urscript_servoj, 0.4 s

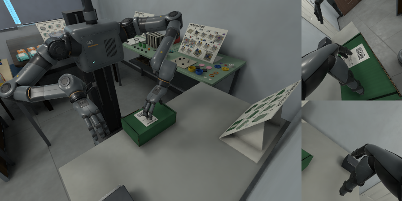R joints 0 63 -18 137 11 -62 59, 541 -258 983, 38 -1 -93, 93 -2 38, 96, tips 16 -13 122, 29 103 124, 6 107 125, -18 107 121. L joints 89 58 -95 108 111 -38 -29, 532 36 909, 0 6 -100, -10 99 6, 96, tips 17 13 122, 29 -106 123, 6 -108 124, -18 -107 121. Torso joints 639. Base. Camera 1012 -360 1458, -62 48 -62, 64 77 -4
servoj([0.0059, 1.1043, -0.3101, 2.3834, 0.1907, -1.0772, 1.0379]) # right
rq_move(0) # right
set_thumb([0.016, -0.013, 0.122]) # right
set_index([0.029, 0.103, 0.124]) # right
set_middle([0.006, 0.107, 0.125]) # right
set_ring([-0.018, 0.107, 0.121]) # right
servoj([1.5549, 1.0188, -1.6585, 1.8910, 1.9352, -0.6587, -0.4995]) # left
rq_move(0) # left
set_thumb([0.017, 0.013, 0.122]) # left
set_index([0.029, -0.106, 0.123]) # left
set_middle([0.006, -0.108, 0.124]) # left
set_ring([-0.018, -0.107, 0.121]) # left
set_torso([0.639])
set_base([0.000, 0.000, 0.0000])

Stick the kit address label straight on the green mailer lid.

servoj([0.0318, 1.1234, -0.2950, 2.3549, 0.2763, -1.0858, 1.0145]) # right
set_index([0.029, 0.106, 0.123]) # right
servoj([1.6186, 1.0915, -1.7879, 2.0970, 1.7447, -0.5290, -0.2535]) # left
set_thumb([0.018, 0.012, 0.122]) # left
set_middle([0.006, -0.107, 0.125]) # left
set_torso([0.640])
set_base([0.000, 0.000, 0.0001])
